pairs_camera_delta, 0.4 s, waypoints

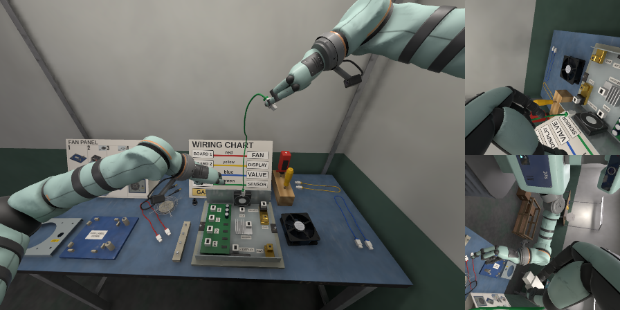R 89 -121 350, -58 33 75, -59 46 -66, 4, tips 14 28 104, 13 51 105, 5 38 53. L -64 84 473, 2 36 93, -100 -2 3, 33, tips 13 -8 105, 13 -71 105, 5 -36 62. Base. Camera 643, 0 -82 -57

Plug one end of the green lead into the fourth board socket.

R: position x=+0 y=+0 z=+0 grip=-4 thumb thumb_x=+1 thumb_y=+18 thumb_z=-6 index index_x=+3 index_y=-19 index_z=-8 middle middle_x=+0 middle_y=+0 middle_z=+0 | L: position x=+0 y=+0 z=+0 grip=+1 thumb thumb_x=+0 thumb_y=+0 thumb_z=+0 index index_x=+0 index_y=+0 index_z=+0 middle middle_x=+0 middle_y=+0 middle_z=-1 | base forward=+0 left=+0 turn_left=+0.0
